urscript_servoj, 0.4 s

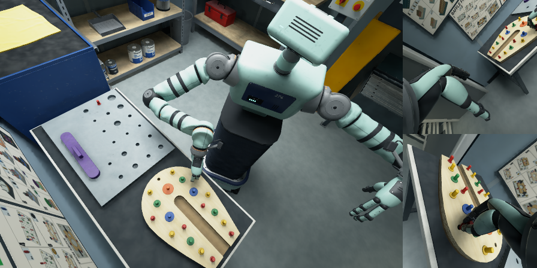R joints 48 56 -43 132 65 -103 94, 470 -158 59, 0 0 -100, 99 16 0, 4, tips 12 31 105, 17 46 105, 3 50 105. L joints 50 80 8 119 131 -118 61, 459 306 322, 0 0 -100, -91 42 0, 81, tips 13 10 103, 18 -89 104, 3 -90 105. Torso joints 154. Base. Camera 743 -134 794, -54 -8 -84, -34 93 13
servoj([0.8326, 0.9772, -0.7426, 2.3018, 1.1258, -1.7975, 1.6381]) # right
rq_move(243) # right
set_thumb([0.012, 0.031, 0.105]) # right
set_index([0.017, 0.046, 0.105]) # right
set_middle([0.003, 0.050, 0.105]) # right
servoj([0.8809, 1.3900, 0.1418, 2.0809, 2.2801, -2.0550, 1.0697]) # left
rq_move(0) # left
set_thumb([0.013, 0.010, 0.103]) # left
set_index([0.018, -0.089, 0.104]) # left
set_middle([0.003, -0.090, 0.105]) # left
set_torso([0.154])
set_base([0.000, 0.000, 0.0000])

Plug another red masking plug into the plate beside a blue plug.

servoj([0.8111, 0.9654, -0.7542, 2.3090, 1.0540, -1.7838, 1.6355]) # right
rq_move(255) # right
set_thumb([0.011, 0.037, 0.103]) # right
set_index([0.017, 0.045, 0.105]) # right
set_middle([0.004, 0.045, 0.104]) # right
set_base([0.000, 0.000, -0.0002])
